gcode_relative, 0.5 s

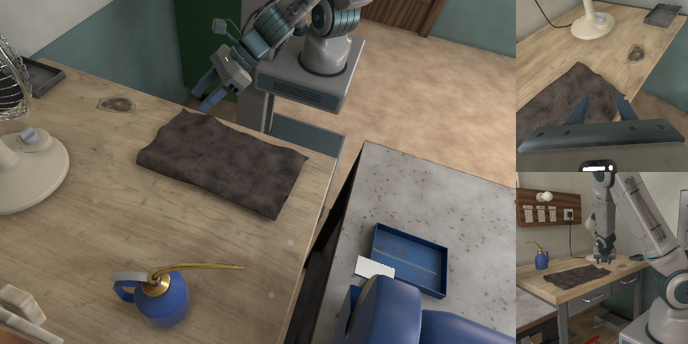R -139 -460 78, -53 -54 -66, -67 74 -6, 51. Camera 162 -979 590, -16 59 -79, 93 36 8

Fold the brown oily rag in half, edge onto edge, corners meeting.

G91 G1 X-42.6 Y-6.2 Z-25.8 A-4.2 B8.6 C13.5 S50.7
